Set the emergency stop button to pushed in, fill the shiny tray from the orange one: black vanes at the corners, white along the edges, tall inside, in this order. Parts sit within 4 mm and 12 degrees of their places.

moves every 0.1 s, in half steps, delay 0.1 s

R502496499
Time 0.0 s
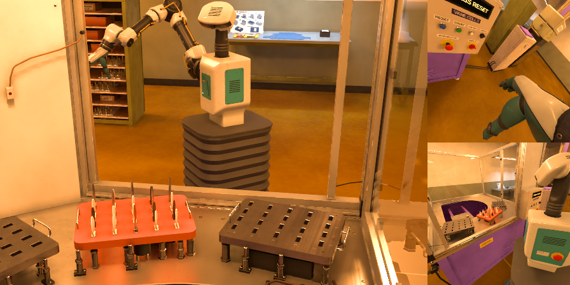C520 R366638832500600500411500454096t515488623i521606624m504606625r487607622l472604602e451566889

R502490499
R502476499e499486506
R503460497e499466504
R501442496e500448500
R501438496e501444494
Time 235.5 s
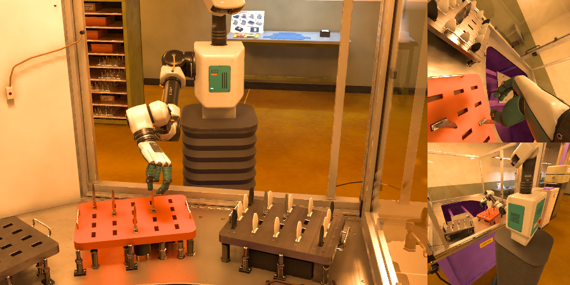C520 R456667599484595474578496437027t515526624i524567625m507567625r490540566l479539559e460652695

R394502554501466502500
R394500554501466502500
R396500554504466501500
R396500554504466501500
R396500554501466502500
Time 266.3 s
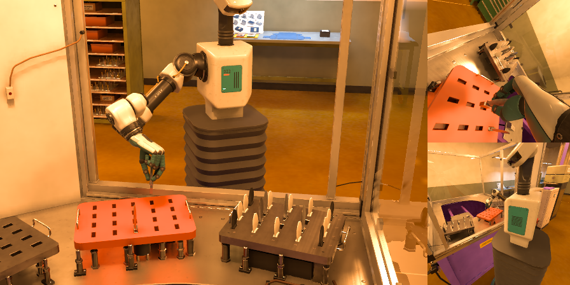C520 R453664618496595470599500489002t515537624i524553626m507554625r490542556l478541551e423651703

R501466502
hold
hold
hold
B499499505
B498497518
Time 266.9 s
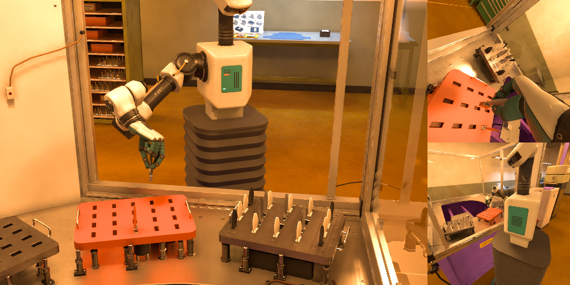C520 R453657618497596471599500489002t515537624i524553626m507554625r490542556l478541551e424648700

B496494536
B495491551
B493489560
B493488562
B494490556
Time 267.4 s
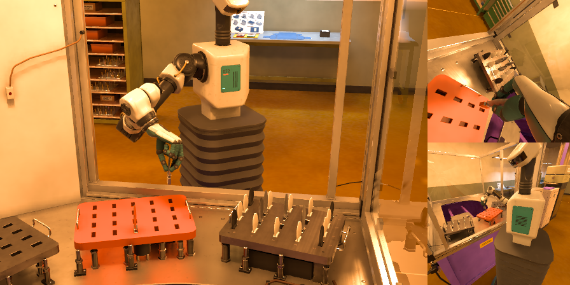C520 R471657612501596470600500503002t515537624i524553626m507554625r490542556l478541551e430648689

B496492543
B497496525
hold
hold
hold
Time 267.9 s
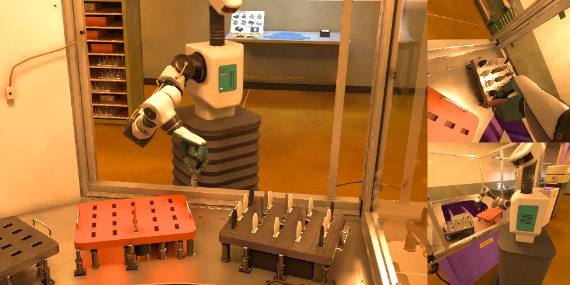C520 R487657608504596471599500516002t515537624i524553626m507554625r490542556l478541551e438648680

hold
hold
R520496501500506500500
R548496500500512500500
R585494497499520498500
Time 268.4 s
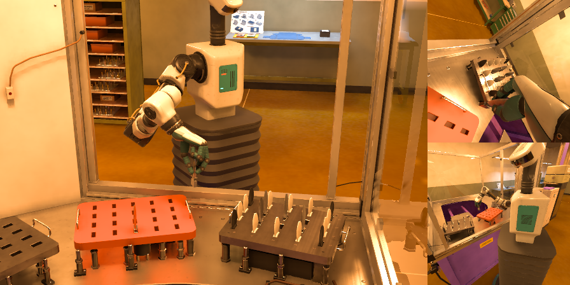C520 R488657608504596471599500514002t515537624i524553626m507554625r490542556l478541551e439649680

R609494492499526498500
R624496492498530500500
R626496490498532500500
R624494490498532500500
R624494490499532498500
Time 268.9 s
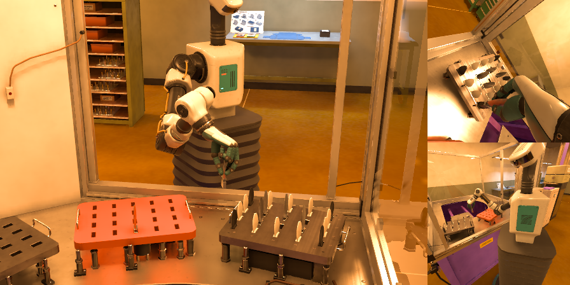C520 R513657606499595470600499493002t515537624i524553626m507554625r490542556l478541551e468658678

R624494492499532498500
R624496492498532500500
R624496492498532500500
R624496490498532500500
R624496490496532499500
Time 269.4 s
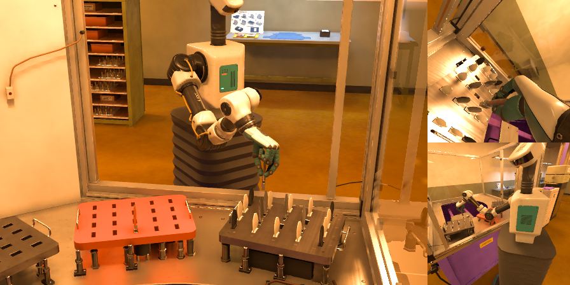C520 R543657603493596472594497467002t515537624i524553626m507554625r490542556l478541551e503655684

R622502490496530499500
R607526492496526499500
R586552495498522500500
R552578497498514500500
R525588500
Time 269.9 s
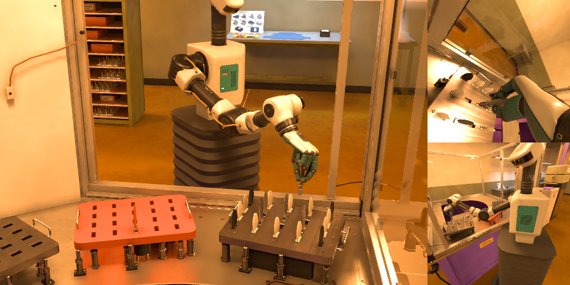C520 R570662600487595473584497446002t515537624i524553626m507554625r490542556l478541551e522644690

R506582501499502498500
R501562502
R500532502
R499512504
hold
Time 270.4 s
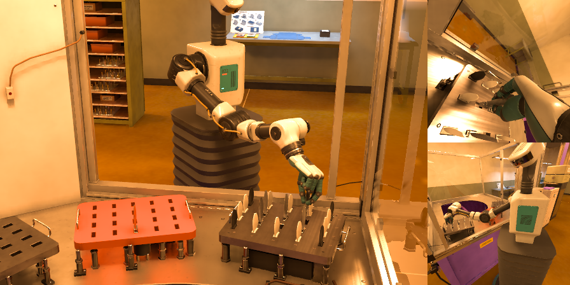C520 R573679600487596474582496443002t515537624i524553626m507554625r490542556l478541551e521649693

hold
R500504500501500496500
R500512498504500493500
R500516498
R500512498
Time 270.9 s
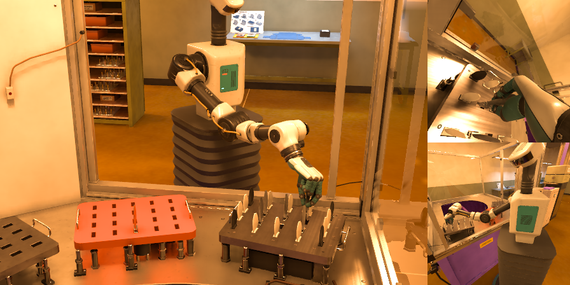C520 R573681600489596474582494443002t515537624i524553626m507554625r490542556l478541551e520650692

R500510498
R500506498
R500504500
R500504502
hold
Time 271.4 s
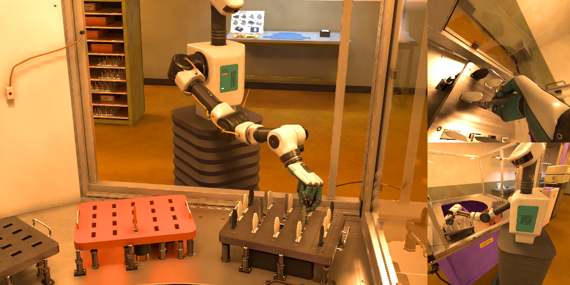C520 R573684598490596475582494443002t515537624i524553626m507554625r490542556l478541551e520649692

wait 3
R501496504
hold
R502496507
hold
hold
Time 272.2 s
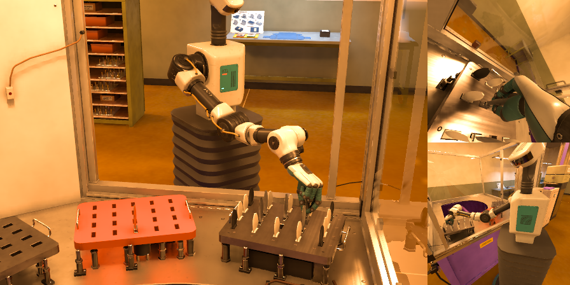C520 R573685599490596475582494443002t515537624i524553626m507554626r490542556l478541551e520650692

hold
R501506502
R501516504
R499518504
R499512504
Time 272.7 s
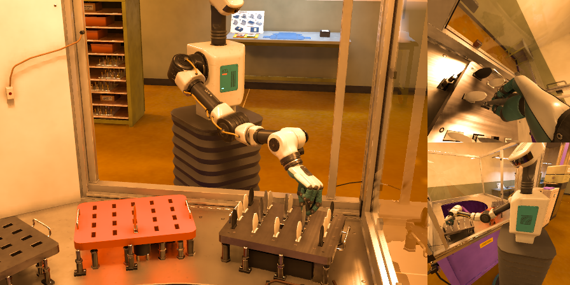C520 R573687599490596475582494443002t515537624i524553626m507554626r490542556l478541551e520650692

hold
hold
hold
Rt502511497i499494498m499495498r500501500
R503496503t501504499i500498499m500498499r500501500
R503494503t500499500i500501500m500501500r500499500
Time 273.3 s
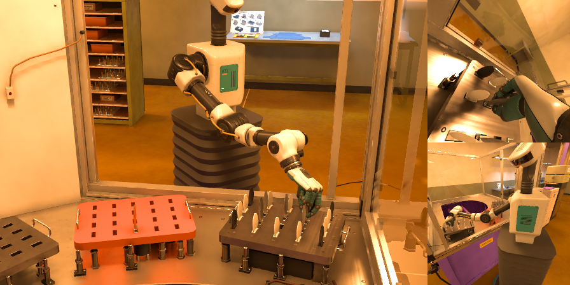C520 R573688599490596475582494443002t515537625i524553626m506554626r490543556l478541551e519650692

R503488503t500497500i500503500m500503500r500499500
R501472502t500495500i499505500m500505500
R501450502t500487499i500516499m500513499r500499504l500499501
R501420502t500491500i499513500m500511500l501498505
R495400503t500495500i500509500r500499507l500499504
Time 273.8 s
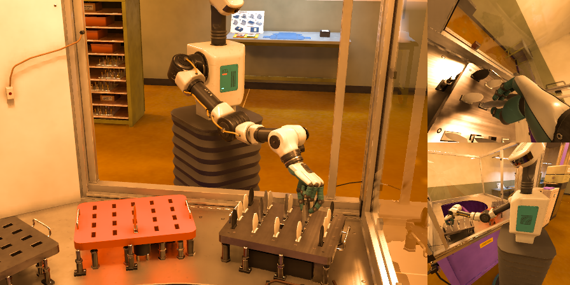C520 R574682599490596475582494443020t515528624i524563626m507563625r490541558l478541552e520649692

R469408500500496500500i500501500m500502500l500499503
R435432498500492502500t500501500r500500504l500500502
R402466496500490502500t500501500
R386486494500488502500r500500502l501500502
R382500493501488502500
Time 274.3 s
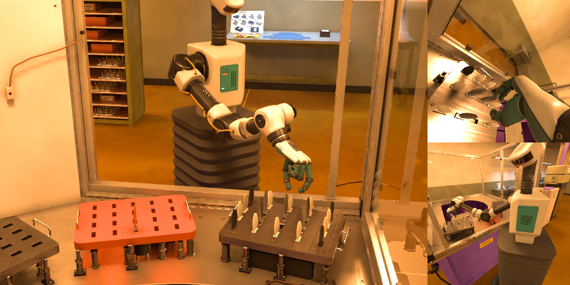C520 R560666598491596474585494447027t515526625i524567626m507568625r490541564l478539557e516649688

R380500493501486502500l500500502
R384500494501486502500l500500502
R382500493500488502500
R383500491500488502500
R382500493501488502500
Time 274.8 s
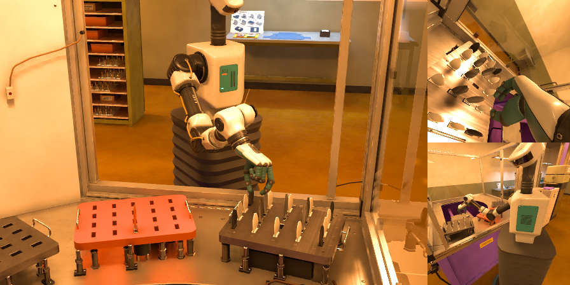C520 R531667595492596472590495457026t515526625i524567626m507568625r490540566l479539559e494659683

R382500493501486502500
R382500493500486502500
R382500493500486502500
R382500493500488502500
R382498493500488500500
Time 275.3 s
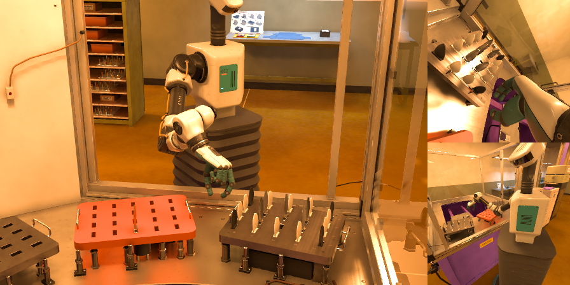C520 R501668592493596472595497468026t515526625i524567626m507568625r490540566l479539559e466659679

R380498493500488502500
R380500493501488502500
R384500494501488502500
R385500492500486502500
R383498491500486502500
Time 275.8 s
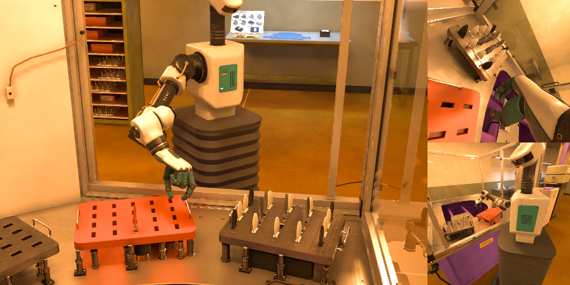C520 R472669590495596471598499478026t515526625i524567626m507568625r490540566l479539559e441650680

R382498493500488502500
R386498494500488502500
R408498495500490502500
R436498498500492500500
R471498501
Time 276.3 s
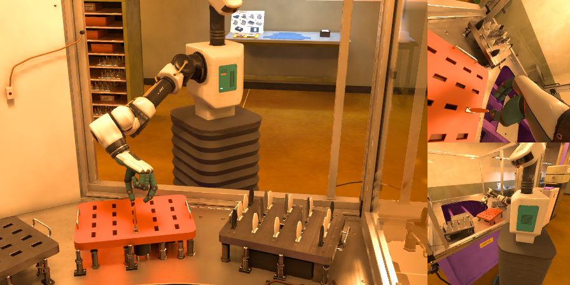C520 R446669587497595470599499488026t515526625i524567626m507568625r490540566l479539559e431639679

R491496504
R501496504
hold
hold
R501516504t500506500i500494500m500495500
R501538504
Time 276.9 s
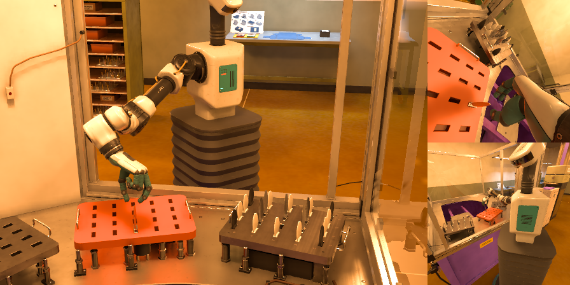C520 R443669587497596470599499489026t515526625i524567626m507568625r490540566l479539559e432637678

R503568505i500494500m500495500
R503584505t500505500i500494500m500495500
R503574505t500505500i500494500m500495500
R501548504t500505500i500494500m500495500
R501520504t500505500i500493500m500495500
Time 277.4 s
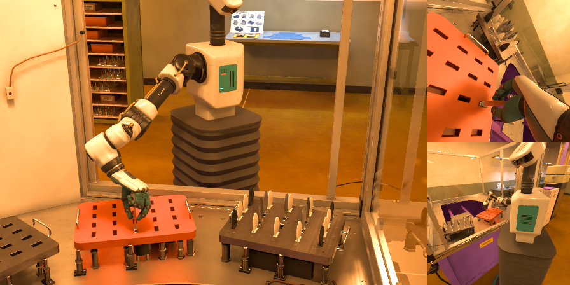C520 R443685587498596471599499489010t515534625i524558626m507560625r490540566l479539559e434642679

R500504506500500502500t499505500i500494500m500495500
Rt500500499i499497499m500494500
Rt500507498i498496498m499498499
Rt502513495i498494497m499496497r500500498l500500498
Rt503520493i499495497m499496496r500500497l501500497
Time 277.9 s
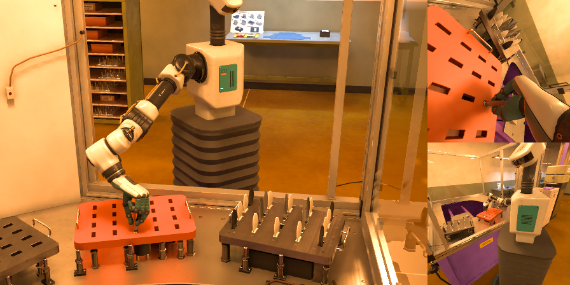C520 R443688587497595471599500489003t515534625i524551626m507554626r490540566l479539559e434643679

hold
Rt502517494i499495497r500500497l501501497
Ri498495497r500500497
Ri498495497l500500498
R501490504i498495497r500500497l500500498
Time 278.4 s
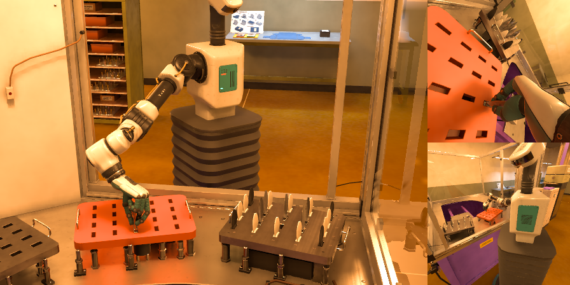C520 R443689587497596471599500489002t514536625i524551626m506555624r490540561l479540555e434643679

R501482504
R501464504t503516494i499495497m500496498r500501497l500501498
R501444504
R501414504
R505390505i499495497r499501499l500501498
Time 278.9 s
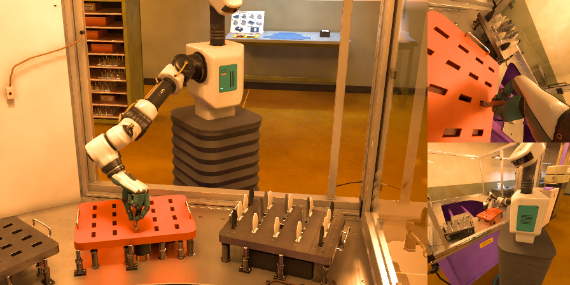C520 R443683587497596471599500489002t514536624i524551626m506555624r491541558l479541553e433642679

R519380507500502500500
R541388508500506500500
R576420509500510498500m499495498r500501499
R605450510499514498500
R621480512499514498500
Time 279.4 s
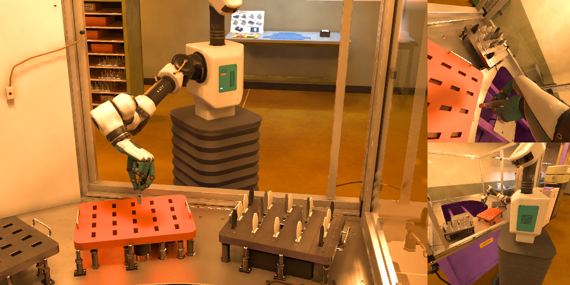C520 R451659587496595470599500486002t514536624i524551626m506555625r490542557l478542551e432637677

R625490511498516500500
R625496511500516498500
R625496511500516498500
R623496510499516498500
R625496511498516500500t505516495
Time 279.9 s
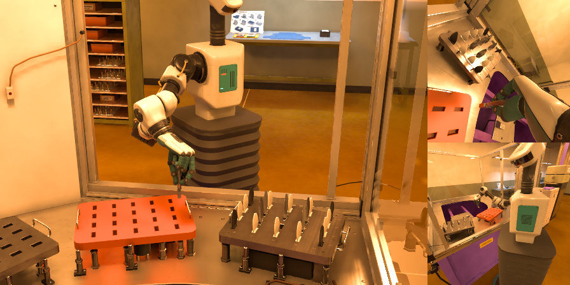C520 R480656589493596471596498473002t514536624i524551626m506555625r490543556l478542551e447648676

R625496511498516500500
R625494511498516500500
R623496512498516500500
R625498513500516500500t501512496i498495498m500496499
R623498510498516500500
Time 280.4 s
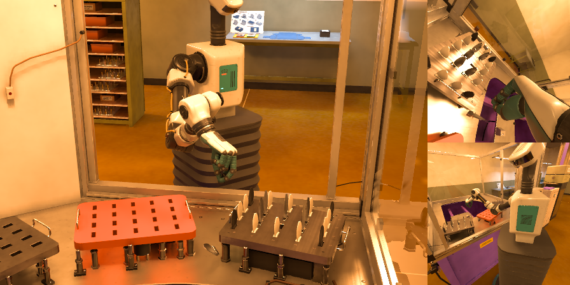C520 R511656591490595471591497460000t515542623i523548625m506551623r490543556l478542551e476654676

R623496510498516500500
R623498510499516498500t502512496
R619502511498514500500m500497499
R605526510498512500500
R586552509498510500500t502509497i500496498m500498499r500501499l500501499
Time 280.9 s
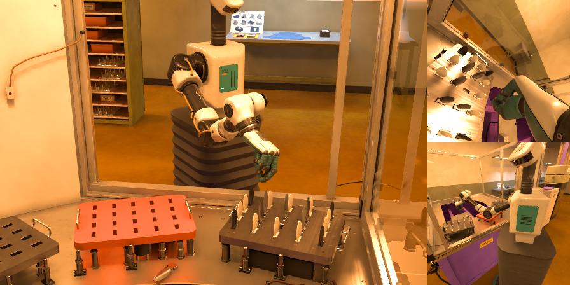C520 R541657593488595473585496448000t514542624i523548625m506550624r490543556l478542551e504651681

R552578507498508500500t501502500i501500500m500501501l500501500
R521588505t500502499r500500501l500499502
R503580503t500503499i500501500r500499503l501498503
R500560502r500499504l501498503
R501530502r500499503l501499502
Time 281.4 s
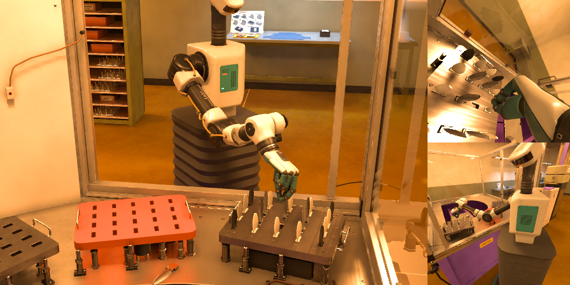C520 R553675594486595473582496443000t514541624i524548625m506551625r490543557l478541552e510654688

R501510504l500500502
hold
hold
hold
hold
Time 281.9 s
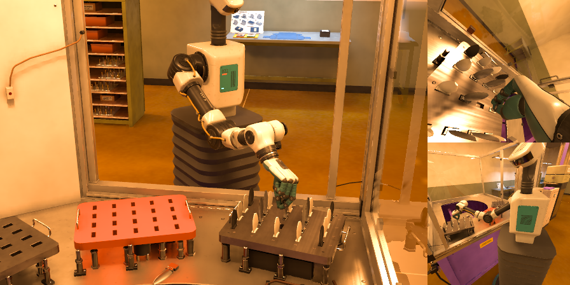C520 R553679594486595473582496443000t514541624i523548625m506551625r490542560l478541555e510656689

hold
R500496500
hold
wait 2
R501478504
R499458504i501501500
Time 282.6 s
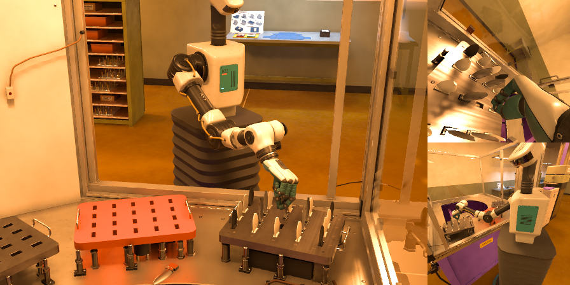C520 R553679594486595473582496443000t514541624i523548625m506551625r490542560l478541555e510656689

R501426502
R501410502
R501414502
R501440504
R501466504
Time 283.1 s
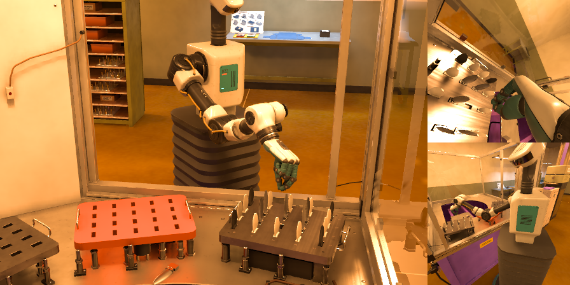C520 R553663594486595473582496443000t514541624i524548625m506551625r490542560l478541555e512650686

hold
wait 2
Rt500502499i501504501m500499499
Rt500490502i502519504m499494493r500500501
Rt499473503i499537504m499487475r500500502l501499501
Rt498460502i494550500m500490460r500498503l501499502
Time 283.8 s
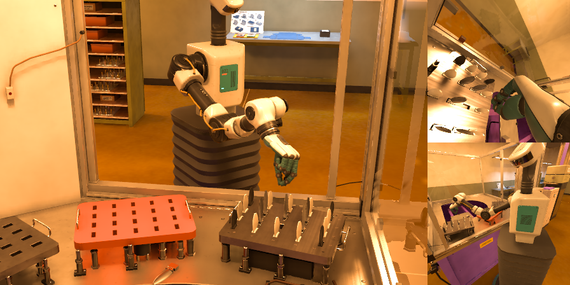C520 R553660594486595473582496443000t515540624i524551626m506550623r490542560l478541555e512648685

Rt501461499i494540497m501499459r500498504l501499504
Rt501472497i493525495m501505475l500499504
Rt501483496i495512496l500500502
Rt500491498i496505498r500500502l500500501
Rr500501501
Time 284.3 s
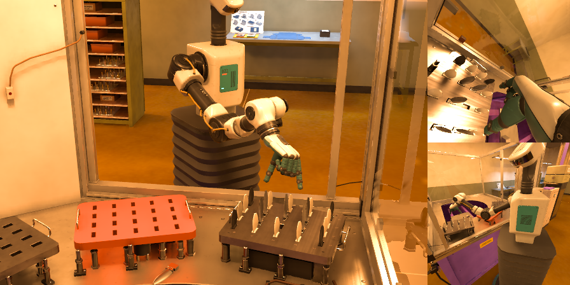C520 R553660594486595473582496443066t515492624i517604625m506543575r490540565l479539559e512648685

Rt501499500
B499498503
B498492511
B495483523
B493474535
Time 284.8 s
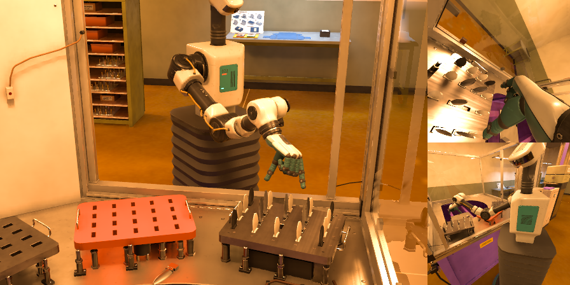C520 R555660594487595472583496445072t515488623i515606624m506543575r490540566l479539559e512648684

B491466545
B489460552
B488456558
B489455560
B489455559
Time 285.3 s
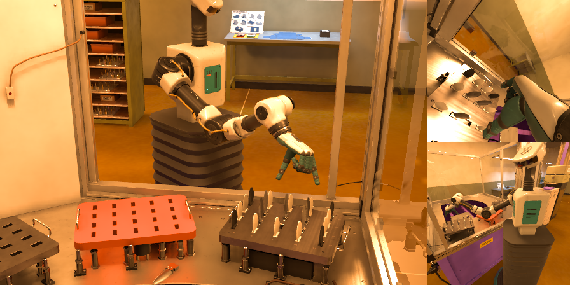C520 R566660599492595470592496461071t515488623i515606624m506543575r490540566l479539559e509648680

B489457556
B490463549
B492470540
B494478530
B496487517
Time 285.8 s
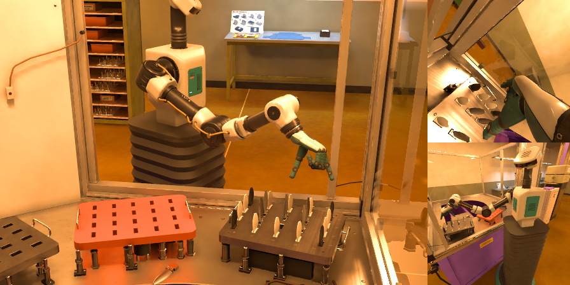C520 R577660605497595470597496478071t515488623i515606624m506543575r490540566l479539559e506648675

hold
hold
hold
hold
hold
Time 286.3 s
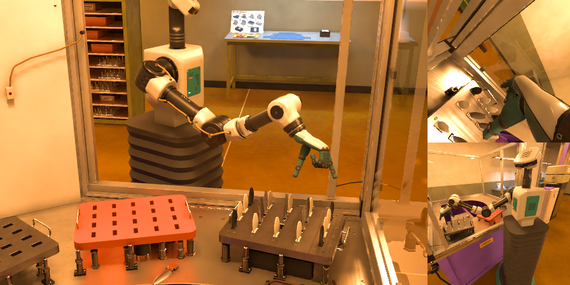C520 R579660607498595469598496480071t515488623i515606624m506543575r490540566l479539559e506648674

R494496499
hold
hold
hold
R480498497502502499500t500511502i500491502
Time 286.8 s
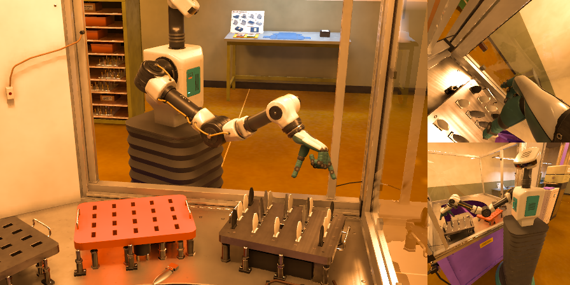C520 R578660606498595469598496480071t515488623i515606624m506543575r490540566l479539559e505648674

R457498489507504498500t500513501i500489501
R424502475511506497500t500514501i500487501
R401502469516508496500i500488500
R386504463518510494500i500487500
R385504465520512493500t499502498i500488500
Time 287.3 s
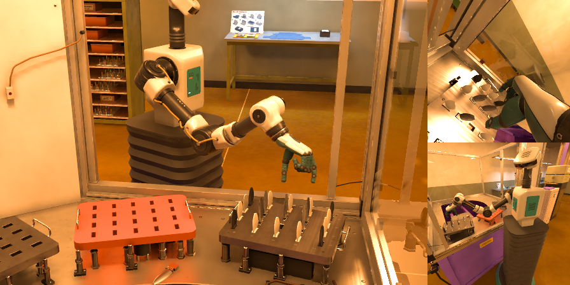C520 R563661601499597477597495475047t516504626i515589625m506543575r490540566l479539559e497654668

R385504465520512493500t499508499i500488500
R385504465520510495500t500510500i500490500
R385504465518510494500t500511500i500495500
R385504465520510495500t500511500i500496500
R385504465520510495500t500499500
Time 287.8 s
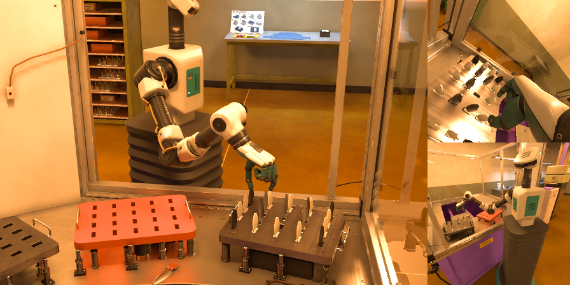C520 R534663592503600493594494465029t515515625i515574625m506543575r490540566l479539559e471660654

R386502463520510495500t501503500i501492499m500500498r500500499l500500499
R384504462518510492500t501500500i500499500m500500499r500500501l500500501
R386504463518510492500t500508499i500495499r500500499l500500499
R385504465518510492500t499504500i499503501r500500501l500500501
R387504465520512495500t500504499i500497499r499500500l501500500
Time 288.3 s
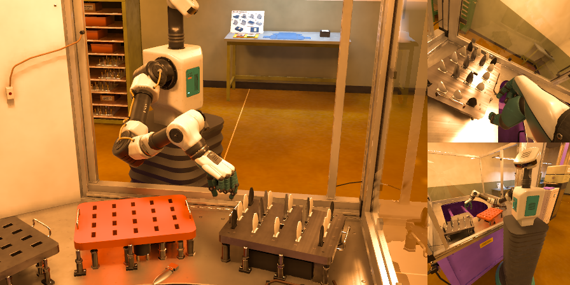C520 R506665582509599509590496457021t515520624i515569625m506543573r490540565l479539559e435652643

R385504465520512495500t500501500i500503500r500500501l500500501
R387506465518510494500
R391520466516510494500t500499501
R404536470516510494500
R431562479512506495500m500500501
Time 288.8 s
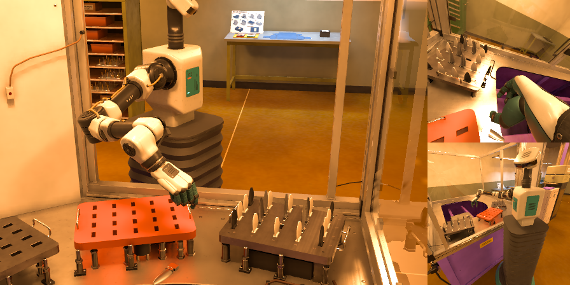C520 R479669574515596523585499448021t515522624i515572625m506543574r490540566l478539560e408631641

R455582489509504498500
R480594497
R493596502
R501594504
R501590504
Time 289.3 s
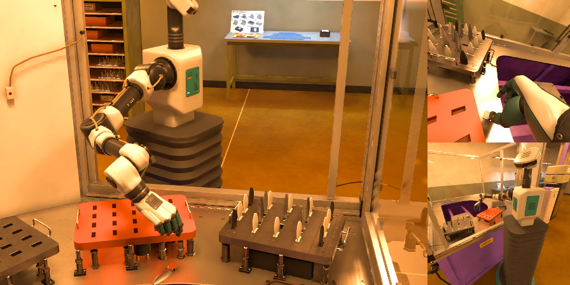C520 R471690571517595528584500446021t515521625i515572625m506543574r490540566l478539560e410637643

R501578502498500500500
R501564502
R501552504
R501540504
R501522504
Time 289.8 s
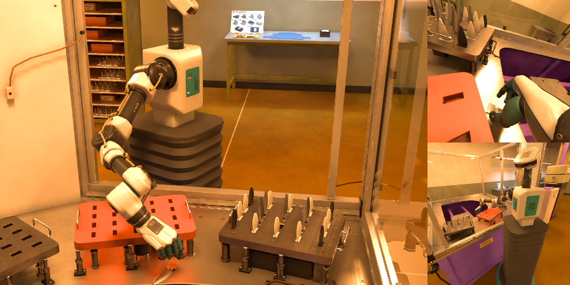C520 R471708571518595527584500446021t515521625i515572625m506543574r490540566l478539560e418648645

hold
hold
hold
R498514500500498500500
R498534500500494500500
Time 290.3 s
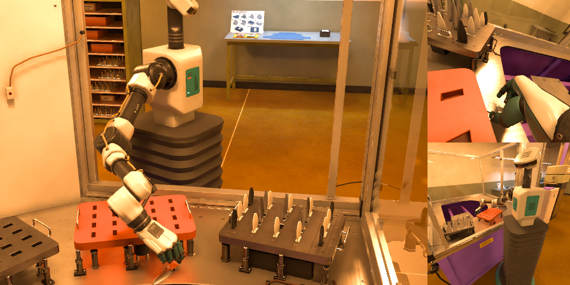C520 R471710571517595527584500446021t515521625i515572625m506543574r490540566l478539560e419650645

R502540500
R503528503
R501512504
hold
hold
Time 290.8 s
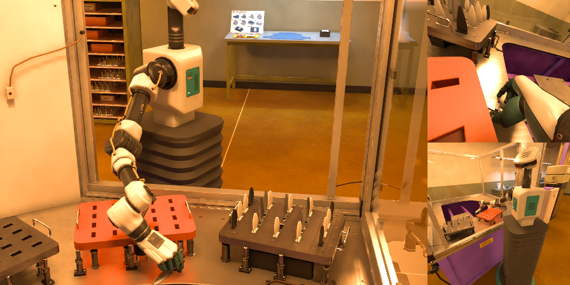C520 R471717570517595528586500448021t516522625i515572625m506543574r490540566l478539560e428651644

Rt499500499
hold
Rt499505500i499497501
R500496506t499504500
Ri499496500
Rt500505500i501492499
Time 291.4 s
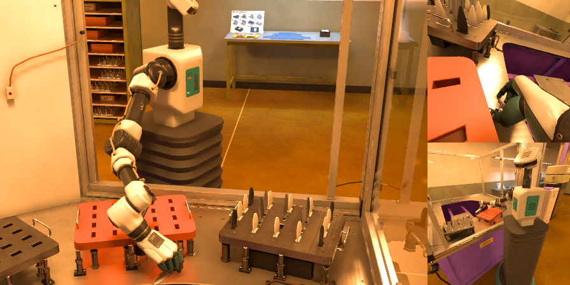C520 R471717570517595527586500448017t515525624i515571626m506543574r490540566l478539560e428652644

Ri501492499
hold
Rt500505499i500496499
Rt501516495i502484495m500500497r500500497l501500498
R501494504t502527490i504474490l501500497
R501488504t503530488i505471487m500500497
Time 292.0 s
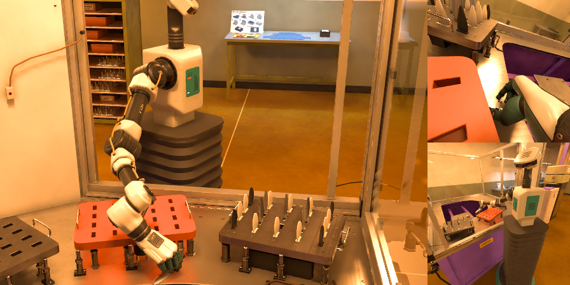C520 R471717570517595528586500448011t516528624i515565625m506543573r490540565l479539559e428652644

R501480504t503527490i505473489m500500497r500500497l501500497
R501474504t501518495i503481494m500500497
R501468504t501512497i502486496m500500497r500500497l501500498
R500460506t501515496i503485496m500500497r499500497l500500498
R499464506t501518494i503481494m500500497l500500498
